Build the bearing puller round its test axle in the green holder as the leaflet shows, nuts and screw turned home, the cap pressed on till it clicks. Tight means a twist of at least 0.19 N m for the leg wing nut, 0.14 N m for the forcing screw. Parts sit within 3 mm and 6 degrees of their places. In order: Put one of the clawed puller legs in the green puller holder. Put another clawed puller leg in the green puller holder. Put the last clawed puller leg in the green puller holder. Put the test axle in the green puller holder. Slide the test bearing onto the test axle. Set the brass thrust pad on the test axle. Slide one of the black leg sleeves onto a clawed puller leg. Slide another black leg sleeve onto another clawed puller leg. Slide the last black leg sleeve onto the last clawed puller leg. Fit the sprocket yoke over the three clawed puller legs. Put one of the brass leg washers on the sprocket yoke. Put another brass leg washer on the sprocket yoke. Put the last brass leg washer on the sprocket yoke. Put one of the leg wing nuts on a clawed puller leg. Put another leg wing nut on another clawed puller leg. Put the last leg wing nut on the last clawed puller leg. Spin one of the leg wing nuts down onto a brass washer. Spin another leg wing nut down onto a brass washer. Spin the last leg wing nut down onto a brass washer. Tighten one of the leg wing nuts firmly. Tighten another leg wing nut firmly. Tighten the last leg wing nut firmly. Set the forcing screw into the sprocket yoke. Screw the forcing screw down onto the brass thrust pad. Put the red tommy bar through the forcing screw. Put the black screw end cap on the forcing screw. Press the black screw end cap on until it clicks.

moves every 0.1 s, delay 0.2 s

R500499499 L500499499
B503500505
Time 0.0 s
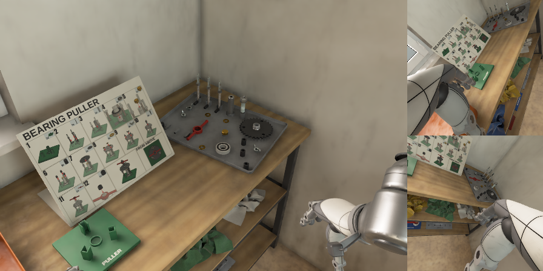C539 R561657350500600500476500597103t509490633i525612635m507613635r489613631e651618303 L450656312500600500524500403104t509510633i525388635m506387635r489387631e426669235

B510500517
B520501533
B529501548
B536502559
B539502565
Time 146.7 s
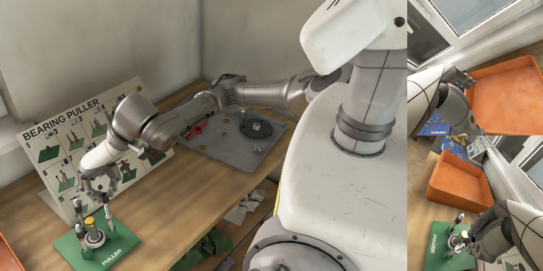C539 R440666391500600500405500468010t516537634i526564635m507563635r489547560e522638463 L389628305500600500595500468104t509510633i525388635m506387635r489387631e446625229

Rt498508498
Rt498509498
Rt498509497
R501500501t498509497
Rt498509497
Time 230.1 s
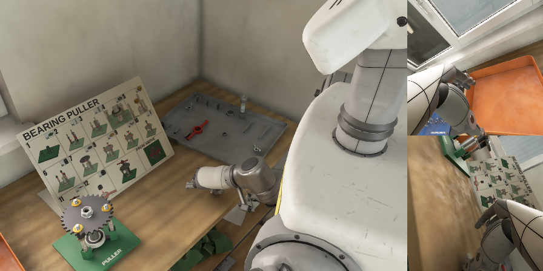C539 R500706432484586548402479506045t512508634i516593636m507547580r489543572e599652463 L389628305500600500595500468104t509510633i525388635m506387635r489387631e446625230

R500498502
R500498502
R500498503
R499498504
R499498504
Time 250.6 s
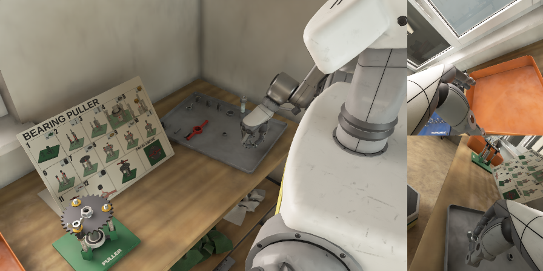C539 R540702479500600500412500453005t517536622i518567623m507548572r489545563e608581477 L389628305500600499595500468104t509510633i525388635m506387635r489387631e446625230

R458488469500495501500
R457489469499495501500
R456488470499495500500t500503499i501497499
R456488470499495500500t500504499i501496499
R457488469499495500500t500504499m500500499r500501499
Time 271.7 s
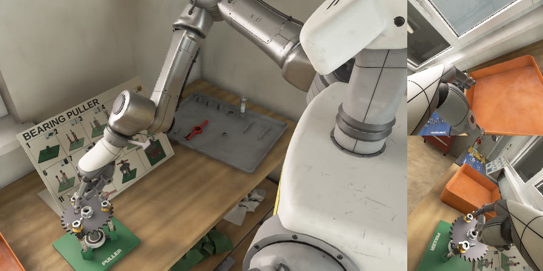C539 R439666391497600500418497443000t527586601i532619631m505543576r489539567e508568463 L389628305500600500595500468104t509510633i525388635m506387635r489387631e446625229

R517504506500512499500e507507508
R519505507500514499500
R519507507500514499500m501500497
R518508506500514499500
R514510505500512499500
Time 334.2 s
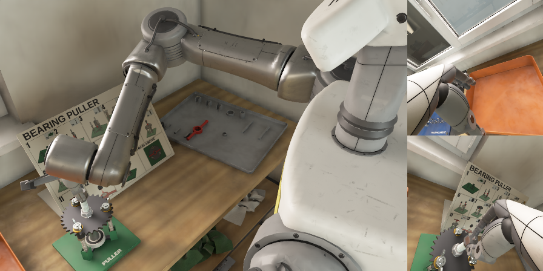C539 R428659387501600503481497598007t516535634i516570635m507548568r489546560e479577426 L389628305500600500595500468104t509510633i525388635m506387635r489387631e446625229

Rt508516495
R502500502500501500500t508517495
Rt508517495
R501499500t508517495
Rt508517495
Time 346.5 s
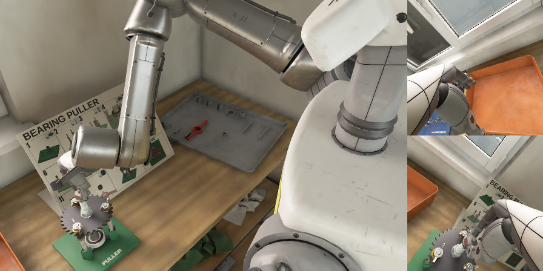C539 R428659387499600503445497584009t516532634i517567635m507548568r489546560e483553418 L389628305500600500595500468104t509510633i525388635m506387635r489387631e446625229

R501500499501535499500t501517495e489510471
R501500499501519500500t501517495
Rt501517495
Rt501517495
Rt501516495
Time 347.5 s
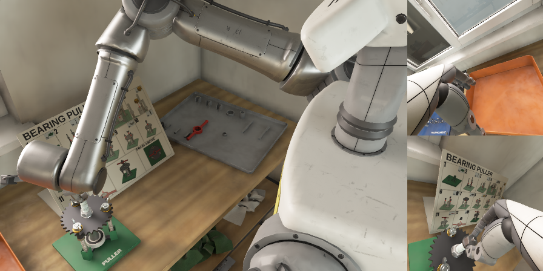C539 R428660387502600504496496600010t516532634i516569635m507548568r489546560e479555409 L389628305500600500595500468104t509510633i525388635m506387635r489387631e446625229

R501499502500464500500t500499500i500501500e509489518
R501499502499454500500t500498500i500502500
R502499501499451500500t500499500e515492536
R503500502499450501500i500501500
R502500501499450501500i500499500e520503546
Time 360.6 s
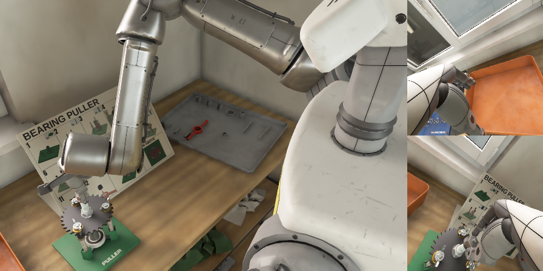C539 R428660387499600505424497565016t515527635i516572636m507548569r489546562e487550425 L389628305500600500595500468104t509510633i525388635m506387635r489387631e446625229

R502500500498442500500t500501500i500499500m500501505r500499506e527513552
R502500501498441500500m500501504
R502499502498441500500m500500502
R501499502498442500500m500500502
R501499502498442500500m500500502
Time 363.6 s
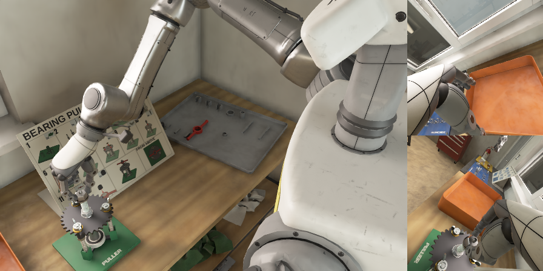C539 R428660387497600499415497448009t515532634i517566635m507548571r489545562e499555449 L389628305500600500595499468104t509510633i525388635m506387635r489387631e446625229

R502499499501550501500t502518495r500501499
R501499499501551500500t502518495r500501499e475491457
R501499499501551500500t502518495
R502499499502551500500t502518495e475497449
R502499499502550500500t502518495
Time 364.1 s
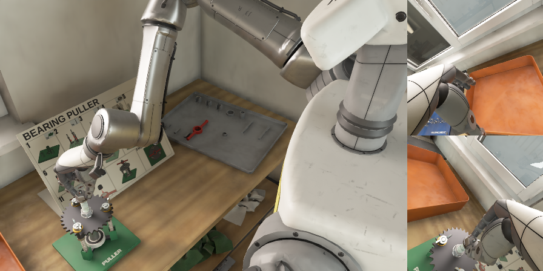C539 R428660387498600501408498540009t516532634i517567635m507549568r489546560e490551432 L389628305500600499595500468104t509510633i525388635m506387635r489387631e446624229

R501499499502550500500t502518495e480505453
R501499500502551500500t502518495
R502499499501547500500t502518495
R502499499501541499500t502518494e487516474
R502499499501527499500t501517495
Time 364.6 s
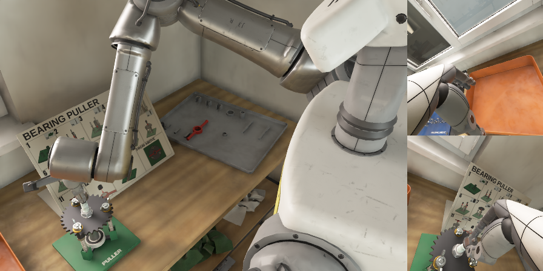C539 R428660387500600503478497597009t516533634i517567635m507548568r489546560e480554412 L389628305500600500595500468104t509510633i525388635m506387635r489387631e446625229

Rt501517495
R502499500t501517495
Rt501517495
Rt501515495i503484495
R501499500500498500500t500507498i501493498
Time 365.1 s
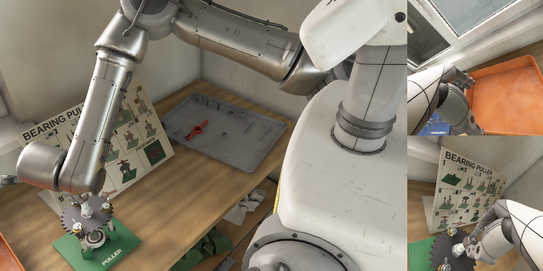C539 R428660387502600503501497600008t516533634i516568635m507548568r489546560e478556407 L389628305500600500595500468104t509510633i525388635m506387635r489387631e446624229

R501499500500494500500t500499500i499500500
R502499500500487500500i499500500
R502499501500480500500t500499500i500500499
R501500502500468501500t500499500i500500499
R501500502499453501500t500498500i500501500e513488527
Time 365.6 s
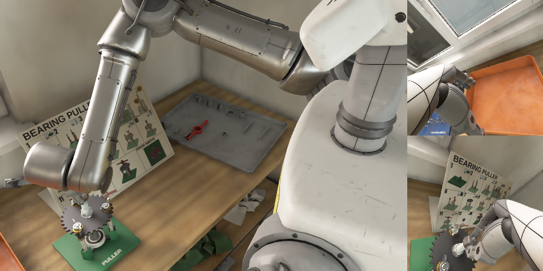C539 R428660387502600504482496598011t515531634i516570636m507549568r489546560e480554410 L389628305500600500595500468104t509510633i525388635m506387635r489387631e446624229

R502499502499444500500t499497500i500503500
R503499502499442500500
R502500501499442500500t500498500i500501500m500500501r500500501e523503554
R502500501499442500500t500499500m500499506r500498505e525508553
R502499500498442501500i500500501m500498508r500499506e526512551
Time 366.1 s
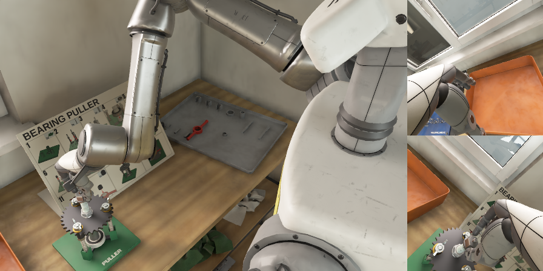C539 R428660387498600504407497537017t515528634i516573635m507549568r489546560e489550431 L389628305500600500595500468104t509510633i525388635m506387635r489387631e446625229

R502500501498441500500i500501500m500497506r500499506
R502500502498442500500t500501500m500498504r500499506
R501499502498442500500m499500502
R501499502498442500500m499500502r500499503
R501499502498442499500m500501502
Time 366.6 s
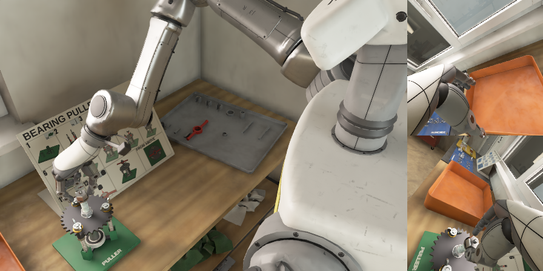C539 R428660386496600501425497434015t515528634i516574635m507545576r489544570e499556449 L389628305500600500595500468104t509510633i525388635m506387635r489387631e446625229

R501499502499448499500
R501499501499458499500m500501502
R501499501499473499500
Rm500501502
hold
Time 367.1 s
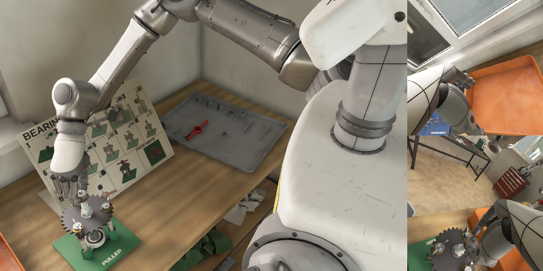C539 R428660386497600497500497400016t515528634i516574635m507546579r489543571e492563443 L389628305500600500595499468104t509510633i525388635m506387635r489387631e446625229

hold
Rt500501500
Rt501505500i500496500
Rt501505500i500493500
Rt501505500i501490500
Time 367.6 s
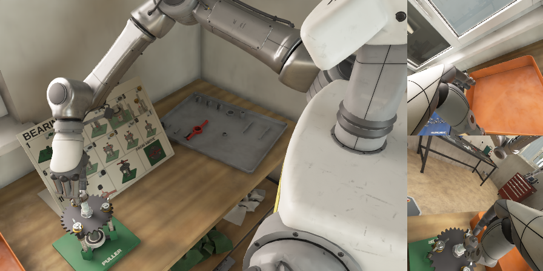C539 R428660387498600497501497400015t515529634i516574635m507547580r489543571e491564443 L389628305500600500595500468104t509510633i525388635m506387635r489387631e446624229

Rt500500499i500495500
Rt500503499i500499499
Rt501510497i501493497m500500498r500500499
Rt501517496i502487496m500500496r500500497
Rt502519495i503484495
R502499500500508500500t502518495m500500497r500500497
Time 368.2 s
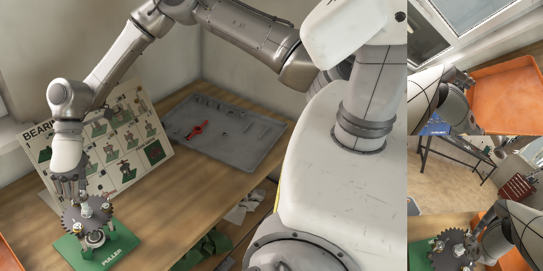C539 R428660387498600497501497400009t516532634i517567635m507547578r489543570e491564443 L389628305500600500595500468104t509510633i525388635m506387635r489387631e446625229

R502499500500519500500t501517495m500500497r500500497
R502499500500532500500t502517495i502484495m500500497r500500497
R502499500500544500500t502517495m500500497r500500497
R502499500500549501500t502518495m500500497r500501497
R502500500500550501500t502518495m500500497r500501497
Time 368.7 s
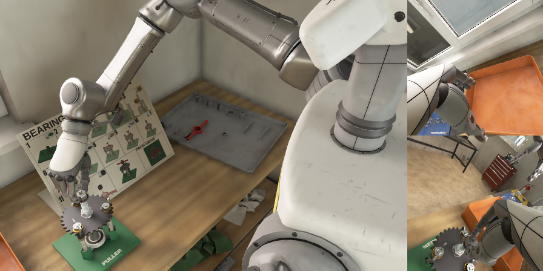C539 R428660387498600498456497410008t516532634i517567635m507547573r489543565e497559448 L389628305500600500595499468104t509510633i525388635m506387635r489387631e446624229

R501499500500551501500t502518495m500500497
R501499500500551501500t502518495m500500497r500501498e493491486
R502500499500550501500t502518495i502485495m500501497
R501499499501550500500t502518495r500501499e479490466
R502499499501550500500t502518495r499502499e475490456
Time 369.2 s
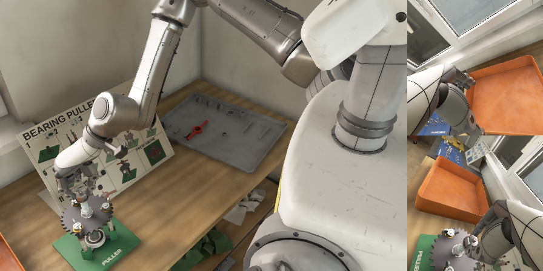C539 R428661387497600500401497484009t515532634i517567635m507548569r489545561e497554445 L389628305500600500595500468104t509510633i525388635m506387635r489387631e446625229

R502500499502551500500t502518495
R501499499502551500500t502518495e476495450
R501499500502550500500t502518495
R501499500502550500500t502518495e480506454
R502500500501551500500t502518495
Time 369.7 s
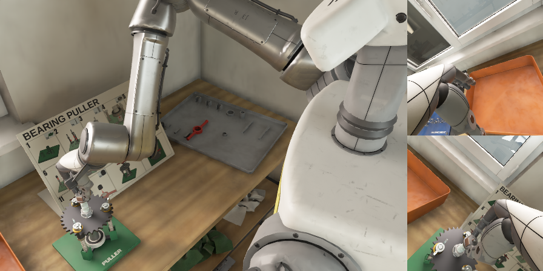C539 R428661387499600502430498571009t515532634i517567635m507548568r488547560e485551422 L389628305500600500595500468104t509510633i525388635m506387635r489387631e446625229

R502500499501547500500t502518494
R501499499501541499500t502518495e487516473
R501499499501526499500t502518495
R501499499501511500500t502518495
R502499500t502517495
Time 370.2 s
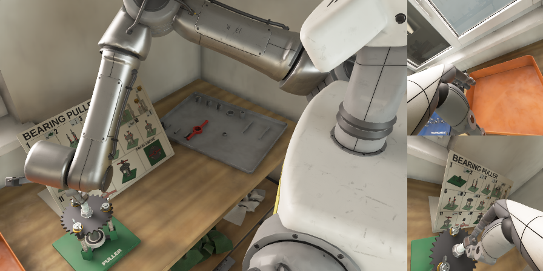C539 R428661387502600503499497600009t516533634i517567635m507548568r488547560e479556408 L389628305500600500595500468104t509510633i525388635m506387635r489387631e446625230

Rt502517495
Rt501515495i502485495
R501499500500497500500t501507498i501493498
R501499500500493500500t500499500i500501500
R501499500500488500500
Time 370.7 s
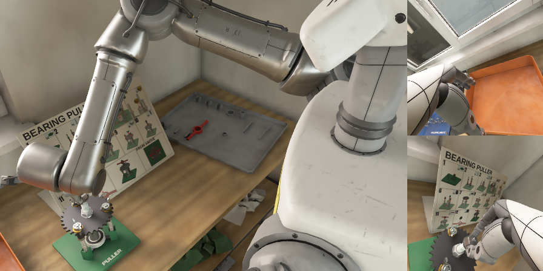C539 R428661387502600503499497600009t516533634i516568635m507548568r488547560e479556407 L389628305500600500595500468104t509510633i525388635m506387635r489387631e446625229

R501499501500481500500t500499500
R501499502500467500500t500499500i500500499
R501499501499452500500t500498500i500501500e513487527
R502499501499445501500t499496500i500504500
R503500502499442501500e520496547
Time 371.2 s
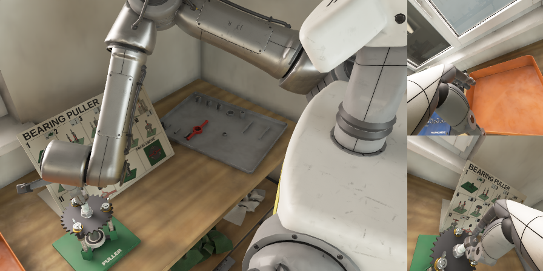C539 R427661387501600504449497586014t515529635i516571635m507548568r488547560e482551415 L389628305500600500595499468104t509510633i525388635m506387635r489387631e446625229

R502500502499442500500i500502500
R502500501499442500500t500500499m500499505r500498505e525510556
R502500501498442500500t500501500m500499506r500499505
R502500501498442500500m499500506r501499506e524516545
R502499501498441500500m499500506r501499505
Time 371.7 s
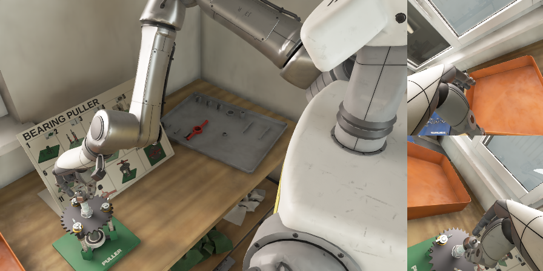C539 R427661387497600503400497494018t515526634i516574635m507547572r488545564e494552441 L389628305500600500595500468104t509510633i525388635m506387635r489387631e446625229

R502499501498441500500m500499504r500498504
R501499502498442500500m500499504r500498503
R501499502498442499500m500500502r500499502
R501499502499448499500m500501502
R501499501499458499500
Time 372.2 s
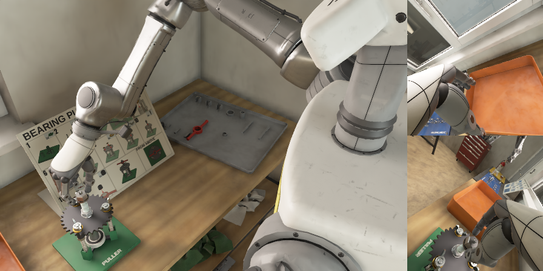C539 R428661386496600499461497408017t515527635i517574636m507546578r489543570e496560448 L389628305500600500595500468104t509510633i525388635m506387635r489387631e446625229

R501499501499474499500m500500501r500500501
R501499501499489499500
Rm500500501
hold
Rt501502500i500499500
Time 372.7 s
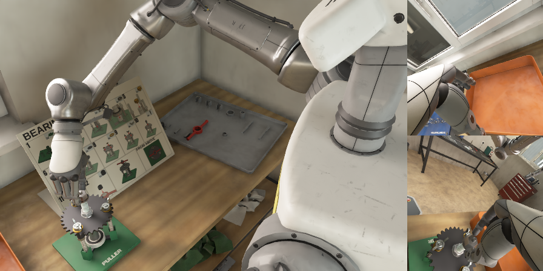C539 R428661387498600496503496400017t515527635i517574636m507547580r489543571e491565443 L389628305500600500595500468104t509510633i525388635m506387635r489387631e446625229

Rt501505500i500496500
Rt501506500i500495500
Rt501505500i500495500
Rt500500499i500495500
Ri500494500
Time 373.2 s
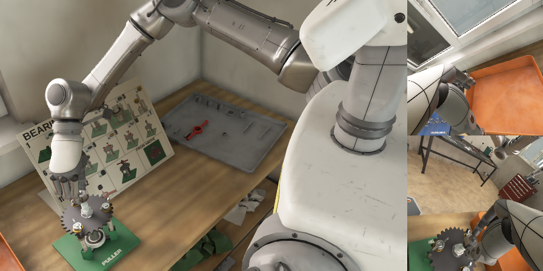C539 R427661387498600496502496400011t515531635i517569636m507547580r489543571e491565443 L389628305500600500595500468104t509510633i525388635m506387635r489387631e446625229

Rt501507498i501494498m500500499
Rt502515497i502489496m500500497r500500497
Rt502521495i503485494m500500496
R502499500500508500500t502520495r500500497
R502499500500520500500t501518495i502484495m500500497r500500497
R503499500500533500500t502518495m500500497r500500497
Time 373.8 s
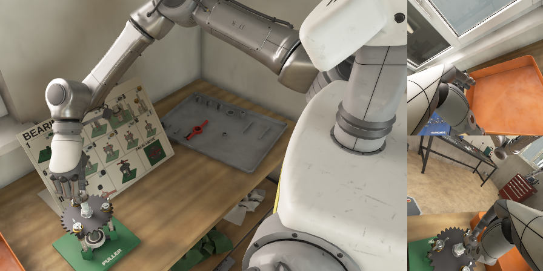C539 R427661387498600497497496400008t516533634i517567635m507547576r489543568e492564444 L389628305500600500595499468104t509510633i525388635m506387635r489387631e446625229

R503499500500544501500t502518495m500500497r500500497
R503499500500549501500t502518495m500500497r500501497
R503499499500550500500t502518494m500500497r500501497
R502499499500551500500t502518494m500500497r500501497
R502499499500551501500t502518494m500500497e493491487
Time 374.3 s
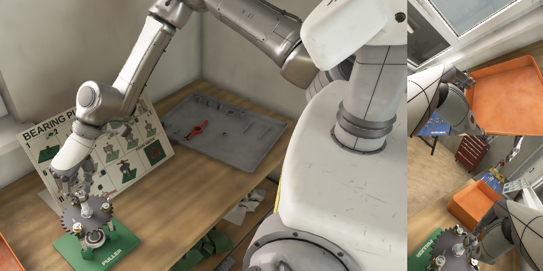C539 R428661387497600499426497432008t516532634i517567635m507547572r489544563e499557449 L389628305500600500595500468104t509510633i525388635m506387635r489387631e446625229

R503499499501550501500t502519495m500500497r500501498
R502499499501550501500t502519495m500501498e479490465
R502499498501550500500t502518495r500502499
R502499498501551500500t502518494i503484494e474493451
R502499499502551500500t502518494
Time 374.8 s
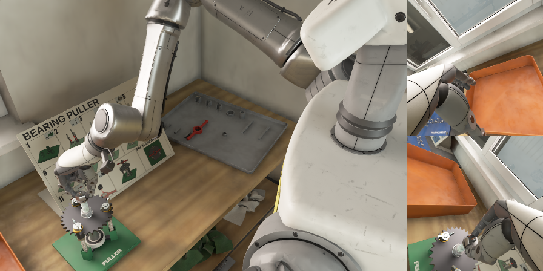C539 R428661387498600501402497521009t516532634i517567635m507548568r489546560e492551436 L389628305500600499595500468104t509510633i525388635m506387635r489387631e446625229

R502499499502551500500t502518494e477501449
R501499499502551500500t501518495
R501499499502551500500t501518495e482511459
R501499499501547500500t501518495
R501499499501540499500t502518495
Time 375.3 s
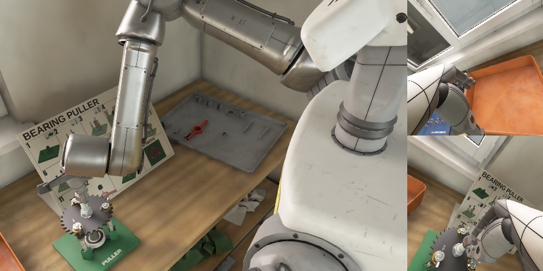C539 R428661387500600503462497593009t516533634i517567635m507548568r489547560e481552413 L389628305500600500595500468104t509510633i525388635m506387635r489387631e446624229

R502499499501526499500t501518495
R502499499501511500500t502518495
Rt501517495
Rt501517495
Rt501515495i502485495
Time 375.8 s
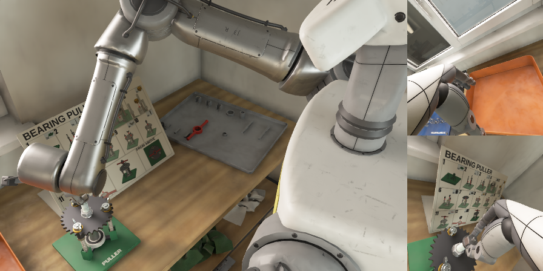C539 R428661387502600504502496600008t516533634i517568635m507548568r489547560e478557407 L389628305500600500595500468104t509510633i525388635m506387635r489387631e446624229

R501499500500497500500t501507498i501493498
R501499500500493500500t500499500i500501500
R501499501500487500500e502496502
R501499501500481500500t500499500
R501498501500470501500t500499500i500500499
R501499501499458501500t500498500i500501500
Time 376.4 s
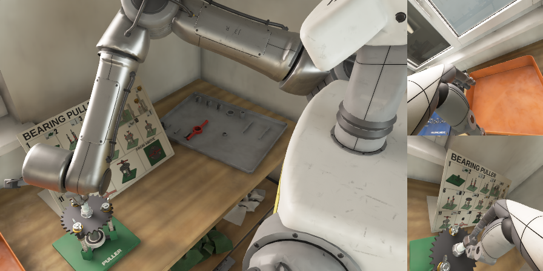C539 R428661387502600504487496599011t515532634i517570636m507548568r489547560e480554409 L389628305500600500595500468104t509510633i525388635m506387635r489387631e446625229

R502499502499452500500t499496500i500503500e514490532
R502499502499450500500
R502499501499450500500e518500544
R502500501499450500500m500499505r500498505
R502500501499450500500m500498508r500497507e523509549
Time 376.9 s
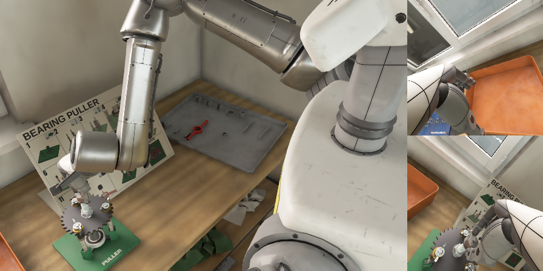C539 R428661387499600504418497557017t515527634i517573635m507548568r489547560e487549426 L389628305500600500595500468104t509510633i525388635m506387635r489387631e446625229

R502499501498449501500t500501500m499498508r500497507
R502499501498449500500m499500506r500499506e522515541
R501499502498449500500i499500500
R501499502498450500500m500500502r500500503
R501500502498450500500m500500502
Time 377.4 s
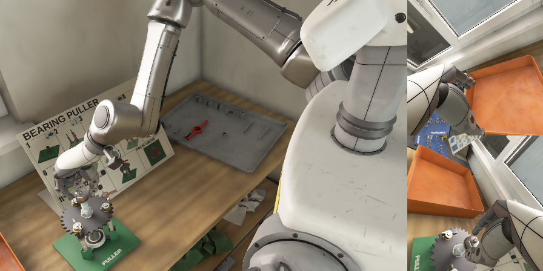C539 R428661386497600502406498465016t515528634i517574636m507546578r489543569e498555447 L389628305500600500595500468104t509510633i525388635m506387635r489387631e446625229

R501500501498450499500e492520501
R501500501499450499500i500499500
R501499502499454499500
R500498501499459499500
R501499501499474499500
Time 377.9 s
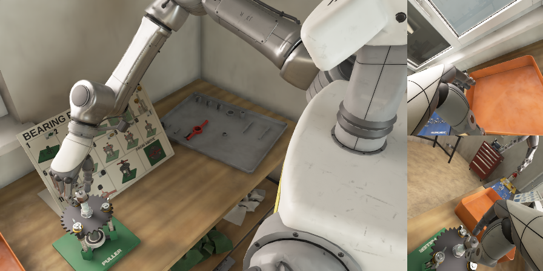C539 R428661386497600498473497404016t515527634i516574636m507546580r489543571e494563447 L389628305500600500595500468104t509510633i525388635m506387635r489387631e446625229

R501499500500490499500
hold
R502499501
hold
hold
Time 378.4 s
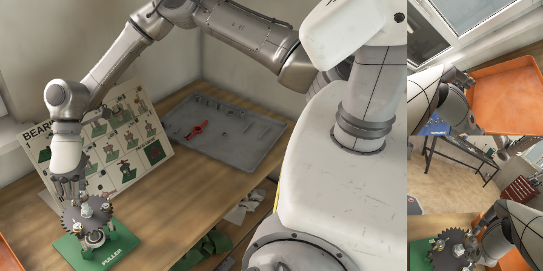C539 R428661387498600497505497400016t515528634i516574636m507546580r489543571e491566443 L389628305500600500595500468104t509510633i525388635m506387635r489387631e446625229

R501499500t501503500i500497500
Rt501506500i500494500
Ri500494500
Rt500500499i500494500
Rt500503499i500497499
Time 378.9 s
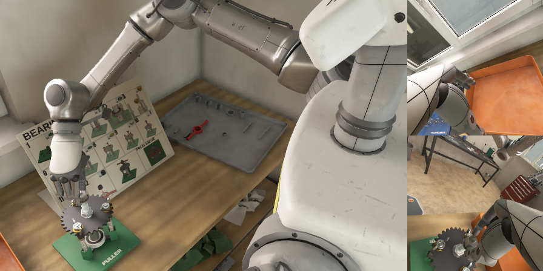C539 R428661387499600497505497400012t515530635i516570636m507546580r489543571e491566443 L389628305500600500595500468104t509510633i525388635m506387635r489387631e446625229

Rt501510498i501492498m500500499r500500499
Rt501517496i502487495m500500497r500500497
Rt502519494i503484494
R502499500499503500500t502518494m500500496r500500497
R502499500499514500500t502518495i503484495r500500497
R502499500500526501500t501518495m500500497r500500497
